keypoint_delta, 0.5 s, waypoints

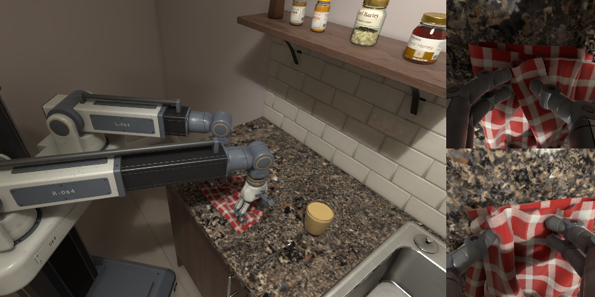R 108 725 588, -2 100 -1, -82 -2 -58, 55, tips 0 -36 145, 12 36 146, -12 36 146. L 2 700 711, -1 100 -1, 86 1 52, 20, tips 0 19 145, 12 -18 147, -12 -18 147. Camera 744, 1 61 79, 100 -2 0

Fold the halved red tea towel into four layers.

R500502500496500497503499502t500501501i500500501m500500501 L527475522496500497503500502t500500500i500499500m500501500
